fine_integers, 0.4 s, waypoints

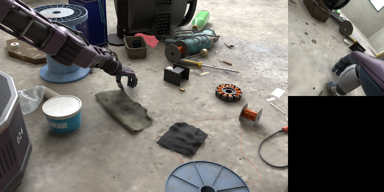R 460 -544 15, 6 -9 -99, 58 -81 10, 23, tips 13 21 104, 18 57 105, 3 58 105, -11 58 102, -24 60 92. Camera -585 -496 636, 84 -10 -54, -11 -99 2
46000,-54353,1504,28940,9338,453,2346,1290,2147,10396,1780,5736,10522,325,5769,10507,-1070,5793,10225,-2355,5995,9209

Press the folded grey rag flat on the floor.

42425,-54916,6041,28938,8910,524,2683,1289,1932,10396,1780,5953,10522,325,5989,10509,-1070,6002,10225,-2355,6201,9208
